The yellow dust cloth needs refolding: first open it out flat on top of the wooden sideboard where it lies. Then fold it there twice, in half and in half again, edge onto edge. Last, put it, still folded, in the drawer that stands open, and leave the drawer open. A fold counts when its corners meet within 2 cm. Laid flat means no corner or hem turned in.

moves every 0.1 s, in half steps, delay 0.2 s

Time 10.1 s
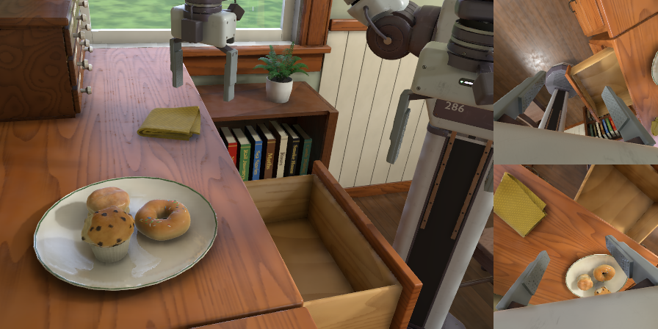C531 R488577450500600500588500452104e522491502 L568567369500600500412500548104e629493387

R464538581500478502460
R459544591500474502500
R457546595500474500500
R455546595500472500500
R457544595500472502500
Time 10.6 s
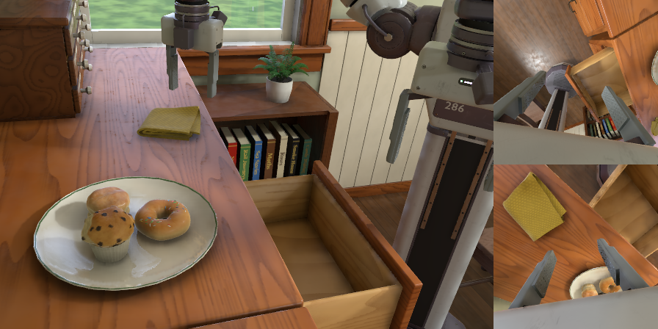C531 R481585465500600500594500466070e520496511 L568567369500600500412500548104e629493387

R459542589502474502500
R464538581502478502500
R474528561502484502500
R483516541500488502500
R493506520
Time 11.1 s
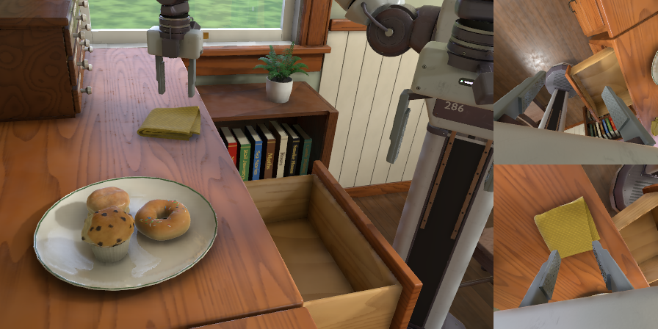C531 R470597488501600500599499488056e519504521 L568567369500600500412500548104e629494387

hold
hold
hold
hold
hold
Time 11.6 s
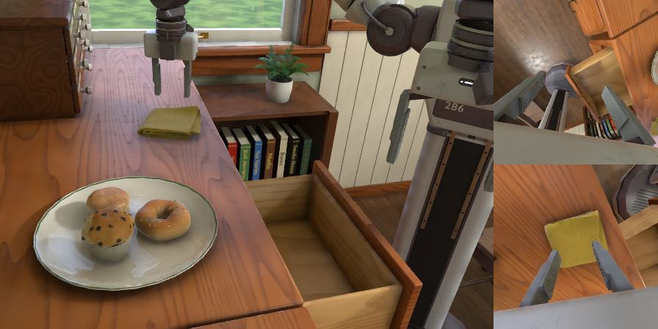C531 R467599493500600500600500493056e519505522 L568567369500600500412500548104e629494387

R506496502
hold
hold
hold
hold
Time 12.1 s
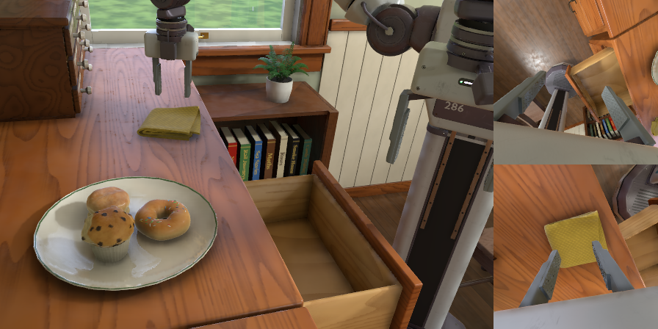C531 R468599493500600500600500493056e519505523 L568567369500600500412500548104e629494387

R500518494
R498540488
R498554488e474532485
R498552490
R502546496
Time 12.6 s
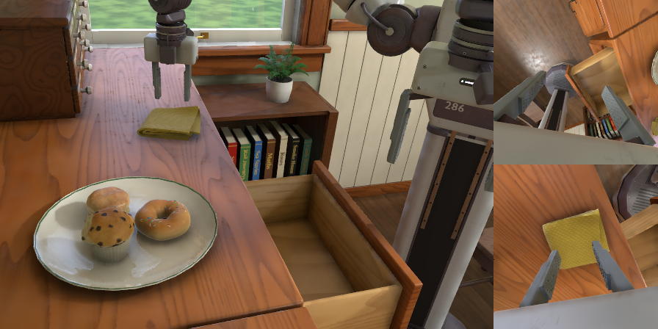C531 R467604491500600500600500493056e516509521 L569567369500600500412500548104e629494387

R504534498
R504520502
hold
hold
R504498500
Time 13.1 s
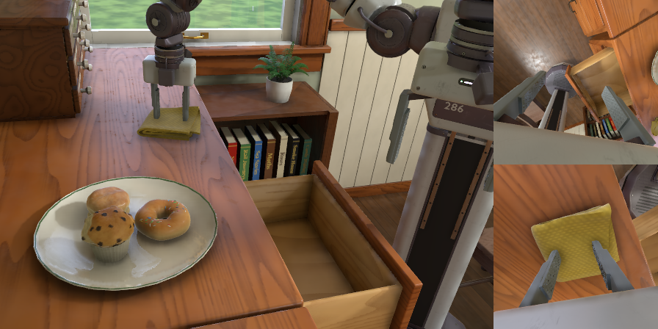C531 R467613490500600500600500493056e514513521 L568567369500600500412500548104e629494387

hold
R504500500
R504502500
R504504500502500500500
hold
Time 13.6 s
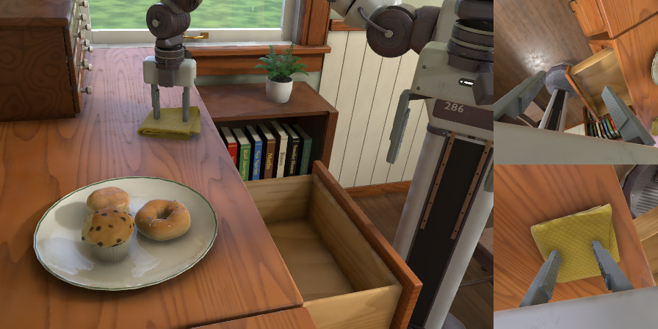C531 R467614490500600500600500493056e514513521 L568567369500600500412500548104e629494387

hold
hold
hold
R513500480498492500500
R523500455498486500500
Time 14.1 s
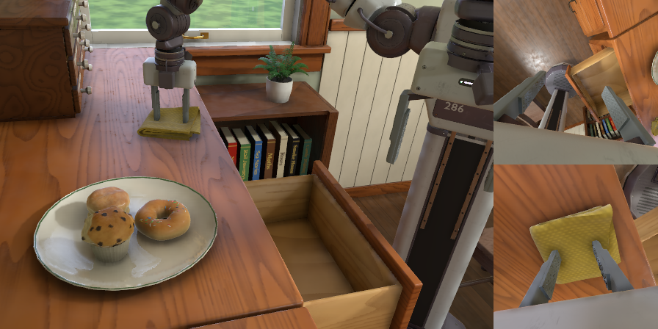C531 R467614490500600501600500493056e513514521 L568567369500600500412500548104e629494387

R532500433498480500500
R536500425498478500500
R540498421498478500500
R540498421500478500500
R540498421500476500500
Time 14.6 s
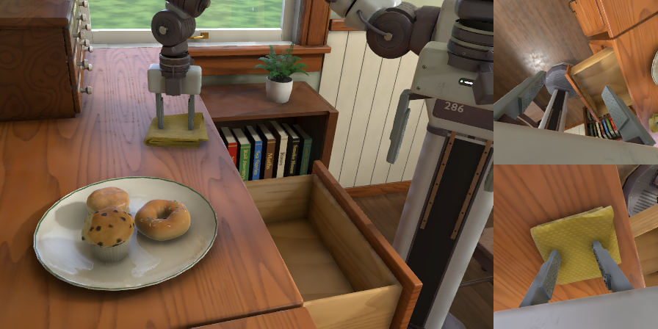C531 R472614479500600500600500505056e512514517 L569567369500600500412500548104e629494387

R538500423500478500500
R530498435498482500500
R525498451498486500500
R513498474
hold
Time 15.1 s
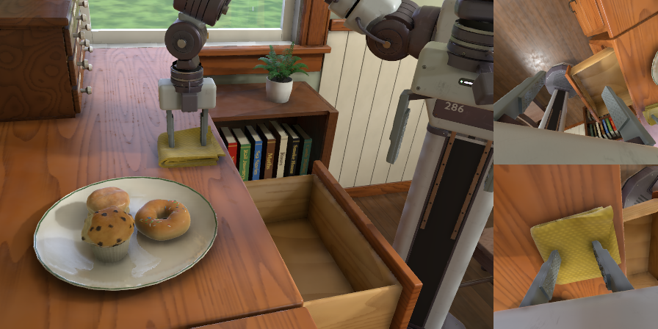C531 R480614460500600500597500523056e509512506 L568567369500600500412500548104e629494387

hold
R504498500
hold
R502490500
R502472500
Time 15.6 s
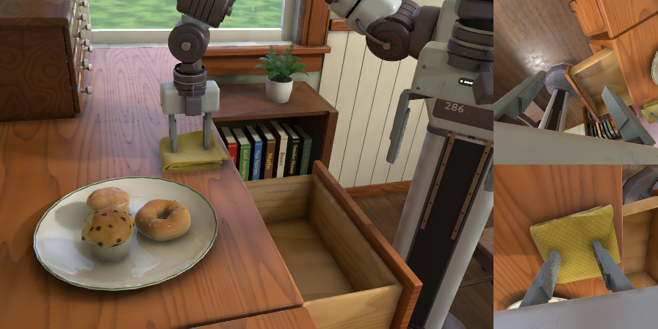C531 R481614456500600500596500527056e508511503 L568567369500600500412500548104e629494387

R512454494500498500490
R528444483500498500490
R543448471500498500469
R555460462
R551474464
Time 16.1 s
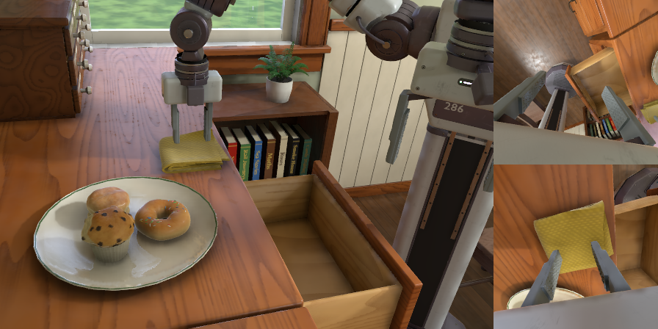C531 R484606454500600499596500528046e512505503 L568567369500600500412500548104e629494387

R541484473
R526490483
hold
hold
hold
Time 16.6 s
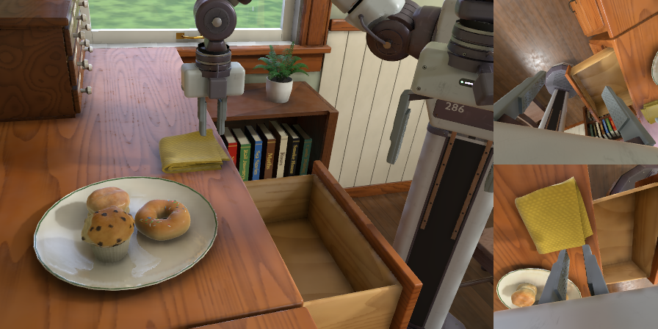C531 R494601447500600500596500528024e513502500 L568567369500600500412500548104e629494387

hold
R500520504
R496542510
R494554512
R494550508
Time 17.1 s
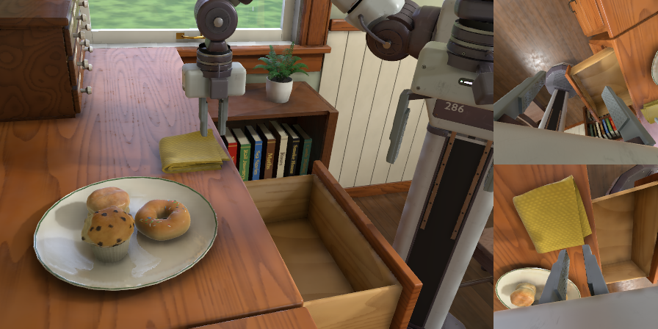C531 R494602447500600499596500528024e513502500 L568567369500600500412500548104e629494387

R498542506
R502534502
R504520502
hold
hold
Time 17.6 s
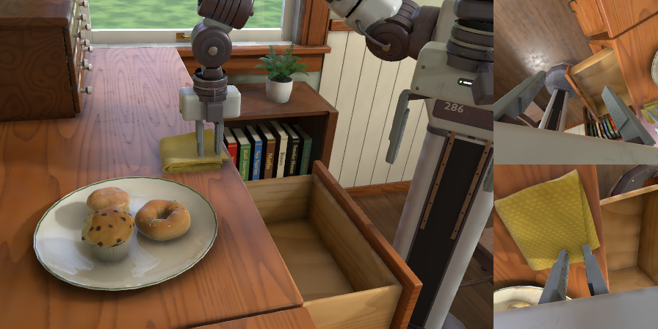C531 R492614448500600500596500528024e508509499 L568567369500600500412500548104e629494387

hold
R502498502502502500500
R502500500502502502490
R502502500502502502490
R504502502500500500490
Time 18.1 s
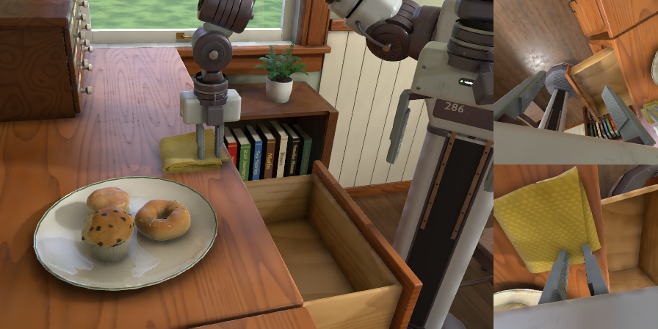C531 R492615449500600500596500528024e508510498 L568567369500600500412500548104e629494387

R504500502500500500493
R502500502500500500494
hold
R502496500e500498494
R504486500e504490496
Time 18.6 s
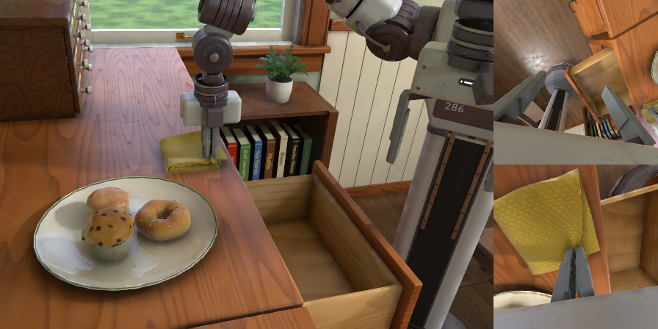C531 R492616449500600501596500527004e508510498 L568567369500600500412500548104e629494387

R504476500e506488500
R504474502e508486502
R502476502e506488500
R502484502e504492498
Re500498496
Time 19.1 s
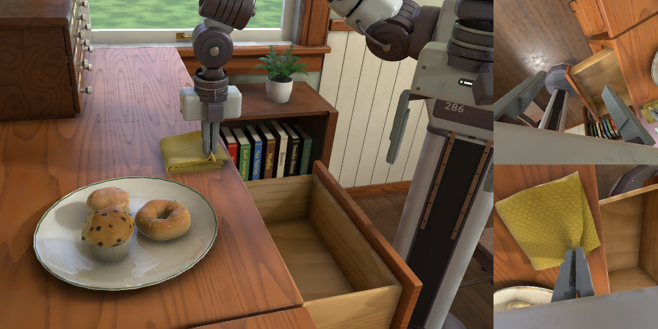C531 R492612448500600501596500527004e510507498 L568567369500600500412500548104e629494387

hold
hold
R480488495
R456476487498500500500
R433466480
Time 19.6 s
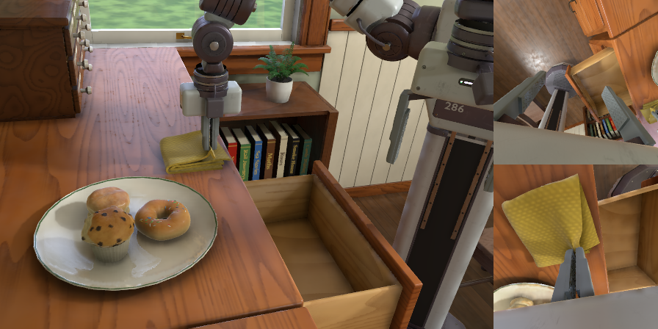C531 R492611448500600501596500527004e510506498 L568567369500600500412500548104e629494387

R421466476
R413476475
R409490473
R411510475
R417526476
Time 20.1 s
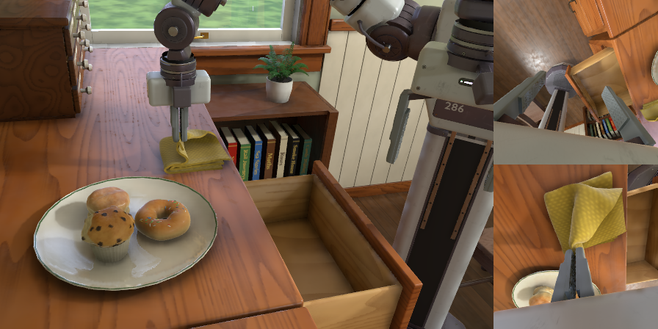C531 R476604444500600500596500527004e510505489 L568567369500600500412500548104e629494387

R431538482
R450540486
R466538491
R478534495
R488520496
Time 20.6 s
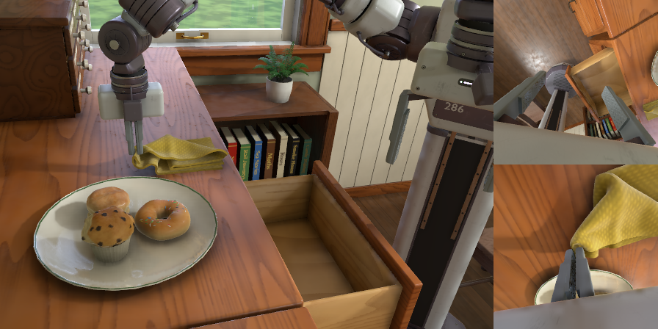C531 R455612438501600500596499527004e505516471 L568567369500600500412500548104e629493387

R498508500
hold
R504498502
hold
R502496502500500500520
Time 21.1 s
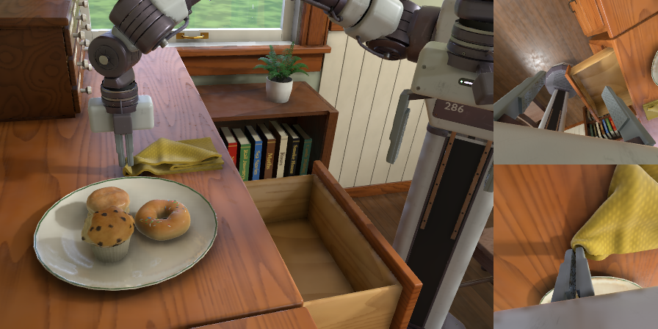C531 R453616437500600500596500527004e505518470 L568567369500600500412500548104e629493387

hold
R504494502
R504494502
R492494498
R468494491
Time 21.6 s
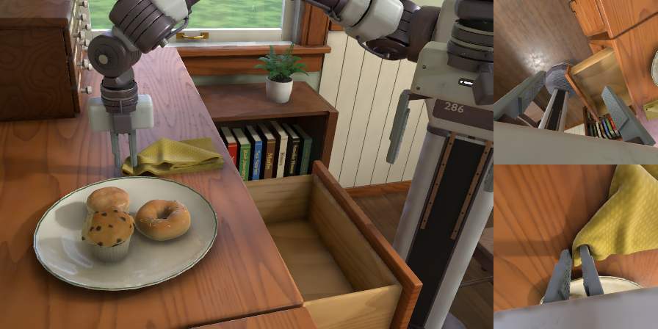C531 R453616437500600500596500527024e505518470 L568567369500600500412500548104e629493387

R460478487
R468448489
R504430500498510502500
R553432516500530502500
R593450529500548500500
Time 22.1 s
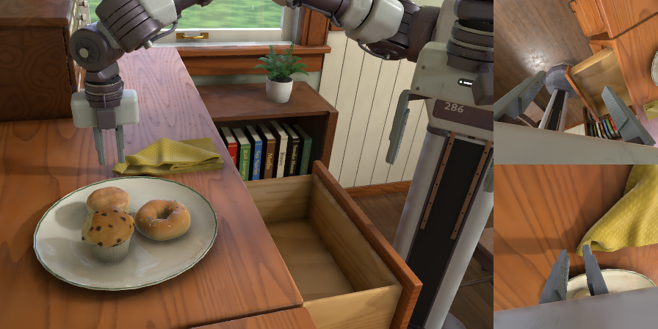C531 R446612435501600500596499527024e505521463 L568568369500600500412500548104e629494387

R611464535500556500500
R615476535500556500500
R615480533502558498500
R611482531502556498500
R605482529500554498500
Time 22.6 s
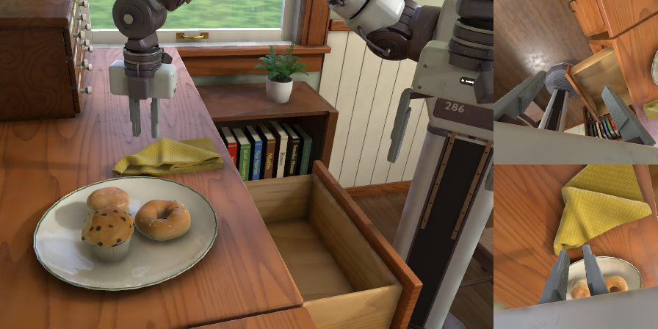C531 R465600441499600499600501490024e508508484 L569567369500600500412500548104e629493387

R587486527500544498500e510494552
R565488520500532498500e515484528
R538494513502518498500e512482506
R520496505
hold
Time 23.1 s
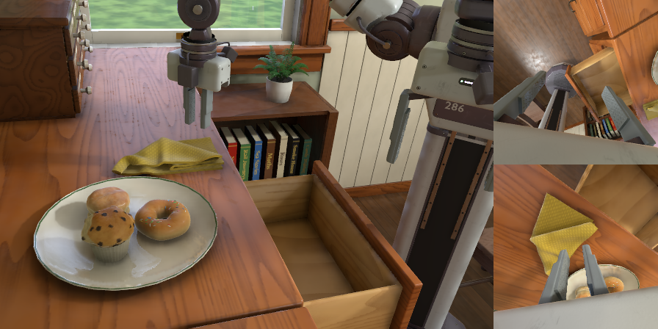C531 R488596447499600499587500451024e511505502 L569567369500600500412500548104e629494387

hold
hold
R508518498500502500500
R514538496
R518558493
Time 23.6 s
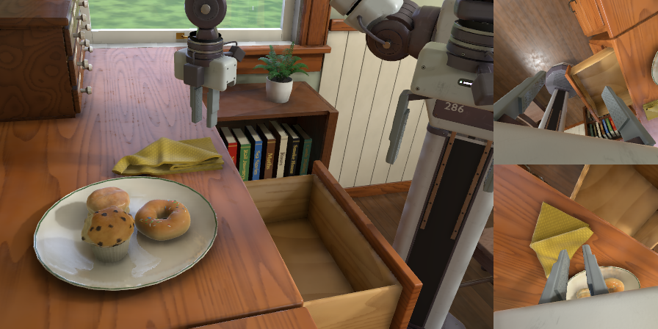C531 R489596448500600500586500449024e512504502 L568567369500600500412500548104e629494387

R520564491
R516558494
R512546498
R506534500
R504528500
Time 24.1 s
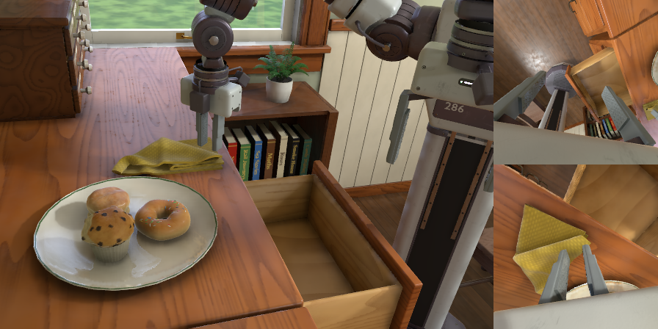C531 R493609446500600500586500449024e508510499 L568567369500600500412500548104e629494387

R504516500
R502506500
hold
hold
R504500502
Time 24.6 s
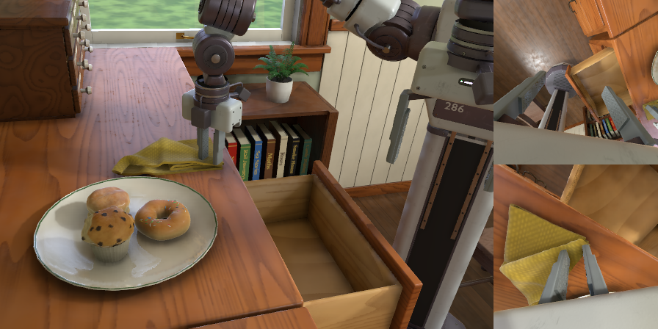C531 R493616446500600500586500449024e506514498 L568567369500600500412500548104e629494387

R502502502500500500490
R502504502500500500490
R502504502500500500490
R504502500498500500491
R504502500498500500493
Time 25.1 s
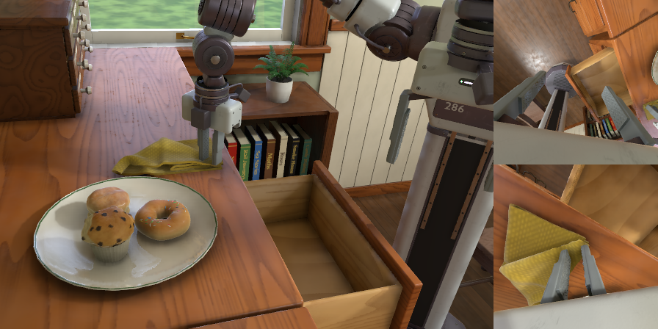C531 R493616446500600500586500449017e506514498 L568567369500600500412500548104e629494387

R504500502500500500495
R502498502
R502486502
R504478502
R504472502500500500490
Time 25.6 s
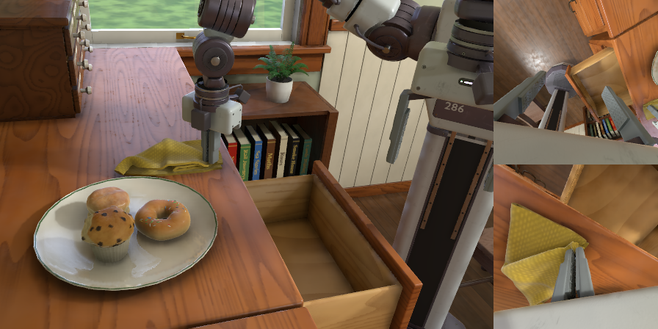C531 R493617446500600500586500449004e506514498 L568567369500600500412500548104e629494387

R502476502
R502484500
hold
hold
hold
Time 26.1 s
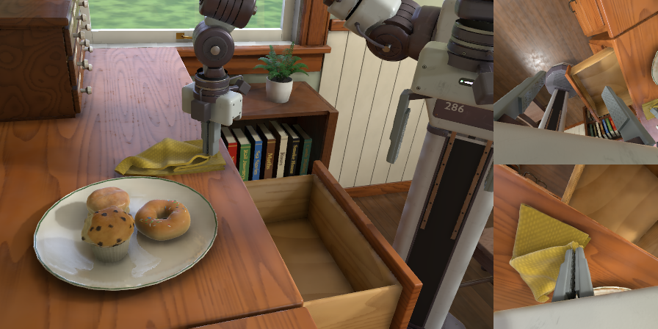C531 R493612446500600500586500449003e507512499 L569567369500600500412500548104e629494387

hold
R486486512
R469474523
R451462531
R441458540500500502500
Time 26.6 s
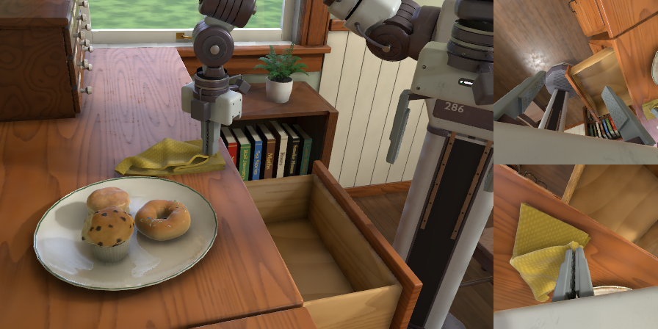C531 R491610447500600500586500449003e508512501 L568567369500600500412500548104e629494387

R433456542
R431460544
R429466544
R427476544
R425486546
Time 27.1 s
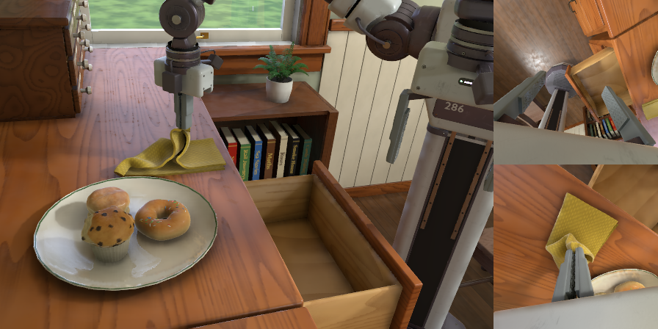C531 R475601457500600499586499449003e510509504 L568567369500600500412500548104e629494387

R425496548
R427508548
R427516546
R429526544
R431532542
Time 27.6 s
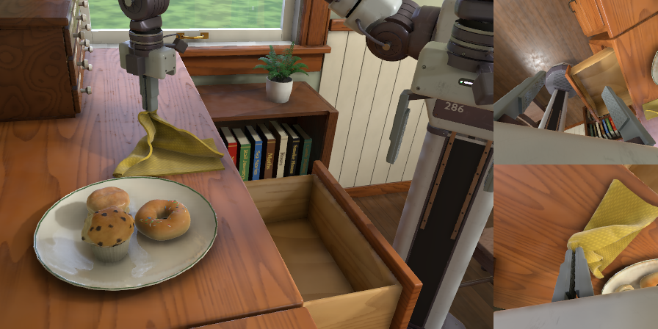C531 R458599467500600499586499449003e508510501 L568567369500600500412500548104e629494387

R443534536
R457534529
R469536521
R477536519
R480534515
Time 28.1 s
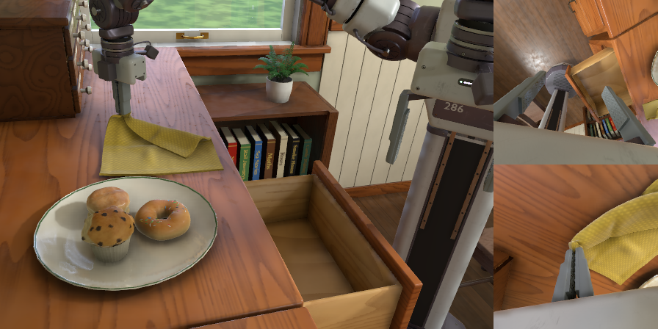C531 R442607476500600500586500449003e503519492 L568567369500600500412500548104e629494387

R484530512
R490518508
hold
hold
hold
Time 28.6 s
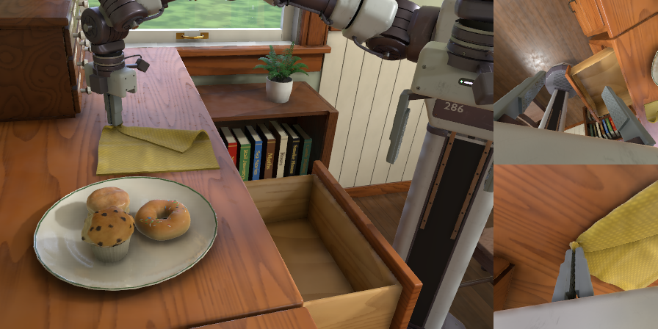C531 R436616480500600500586500449003e500527489 L568567369500600500412500548104e629494387

hold
R504498502500500500521
R504496502
R504494502
R502492502
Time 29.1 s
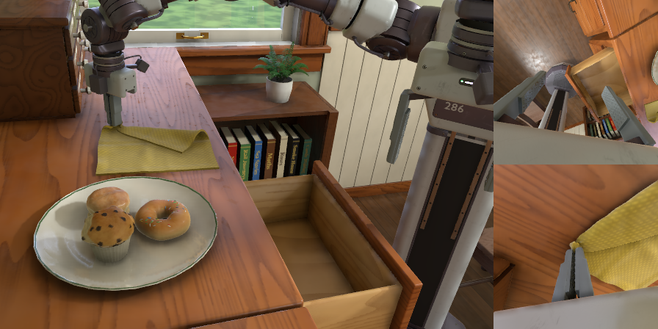C531 R436616480500600500586500449005e500527489 L568567369500600500412500548104e629494387

R486494512
R469490523
R467468523e493528468
R476440515e499504476
R506418494500496502500
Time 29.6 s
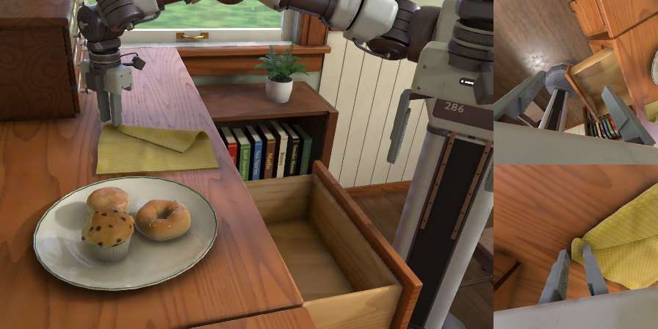C531 R433615482500600500586500449024e500530486 L569567369500600500412500548104e629494387

R533410475500492502500
R551412460500486500500
R555426458502486498500
R545446467502488498500
R533464475500492498500
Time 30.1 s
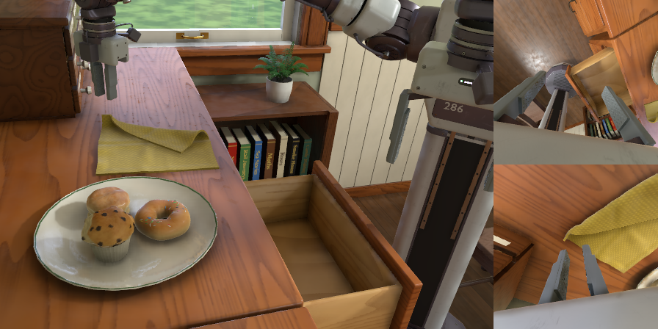C531 R435595478499600500589500455024e505515483 L569567369500600500412500548104e629494387

R520482489
R510492498500498500500
hold
hold
hold
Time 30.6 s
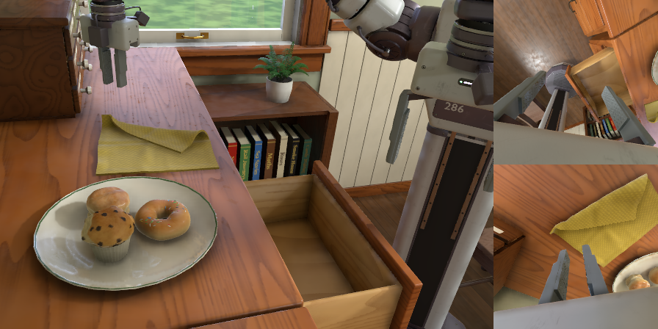C531 R440589474500600500591500459024e507509483 L568567369500600500412500548104e629494387

hold
R516504496500486500506
R530514489500468500500
R545524483500448500500
R555528480500434500500
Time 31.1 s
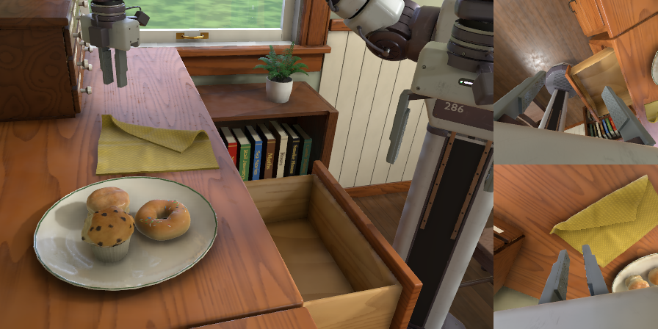C531 R442590473500600500594500465028e508508485 L568567369500600500412500548104e629494387

R565532476500424500500
R567534476498420500500
R567536476498418500500
R565536476500418500500
R565536474500420500500
